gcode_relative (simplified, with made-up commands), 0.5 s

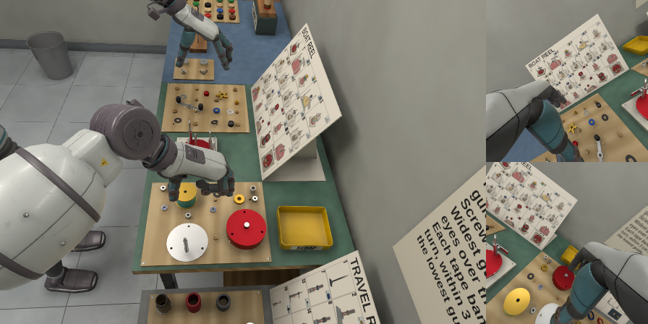R 630 -232 151, 1 -1 -100, 100 7 0, 70, tips 22 -6 153, 22 114 154, 8 54 93. L 626 226 169, 0 0 -100, -100 0 0, 119, tips 21 14 152, 30 -130 154, 6 -130 154. Base. Camera 643 -603 728, 11 62 -78, 99 -7 8

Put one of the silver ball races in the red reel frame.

T1 G91 G1 X10.5 Y17.2 Z-61.6 A0.2 B0.2 C15.3 S42.1
T1 M100 (thumb) 0.2 15.3 -1.8
T1 M100 (index) 2.1 -16.8 -16.8
